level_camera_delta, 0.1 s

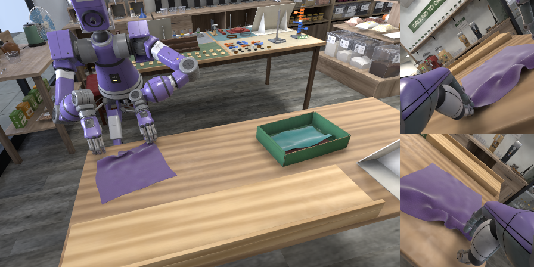R -468 612 827, 0 100 1, 36 1 -93, 36, tips 15 21 124, 21 72 125, 4 72 125, -12 73 121. L -281 639 891, 16 91 -38, -37 41 84, 0, tips 14 -40 125, 20 -50 125, 4 -47 126, -13 -47 122. Base. Camera 658, -4 57 82, 100 7 0

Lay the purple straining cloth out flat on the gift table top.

R499507505500500500501t500500500i500500500m500500500r500500500 L500500500t503480492i499513495m501505497r500500500 B500500500
